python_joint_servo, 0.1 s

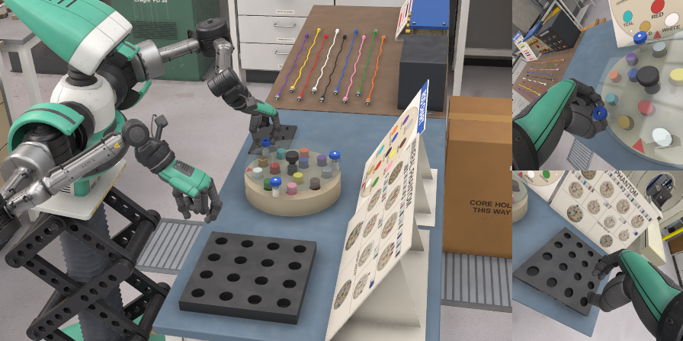R joints 103 92 -69 126 84 -80 33, 433 -342 181, 0 0 -100, 100 1 0, 31, tips 15 24 124, 23 70 125, 6 70 125, -10 40 66, -22 39 59. L joints 109 40 -93 116 67 -108 115, 479 133 97, 0 -1 -100, -72 -69 1, 21, tips 15 -30 124, 24 -65 125, 6 -66 125, -10 -41 65, -21 -39 59. Torso joints 231. Base. Camera 849 -1539 1039, -20 83 -52, 98 20 -5
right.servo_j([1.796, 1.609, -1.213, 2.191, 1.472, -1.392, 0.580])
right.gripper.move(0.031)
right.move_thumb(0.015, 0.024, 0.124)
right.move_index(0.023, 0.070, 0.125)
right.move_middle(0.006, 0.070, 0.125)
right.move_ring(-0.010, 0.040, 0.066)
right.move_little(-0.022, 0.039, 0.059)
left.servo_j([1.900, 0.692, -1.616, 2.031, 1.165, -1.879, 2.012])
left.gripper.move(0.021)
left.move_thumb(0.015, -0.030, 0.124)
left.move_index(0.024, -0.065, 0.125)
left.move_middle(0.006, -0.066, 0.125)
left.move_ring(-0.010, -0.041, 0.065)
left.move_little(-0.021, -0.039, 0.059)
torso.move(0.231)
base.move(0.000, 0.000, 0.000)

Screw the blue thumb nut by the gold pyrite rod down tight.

right.servo_j([1.796, 1.609, -1.213, 2.192, 1.472, -1.392, 0.581])
right.gripper.move(0.030)
right.move_index(0.023, 0.069, 0.125)
left.servo_j([1.901, 0.691, -1.617, 2.032, 1.163, -1.884, 2.011])
left.gripper.move(0.005)
left.move_thumb(0.018, -0.050, 0.117)
left.move_index(0.022, -0.055, 0.122)
left.move_middle(0.006, -0.056, 0.121)
left.move_ring(-0.010, -0.041, 0.062)
left.move_little(-0.020, -0.039, 0.056)
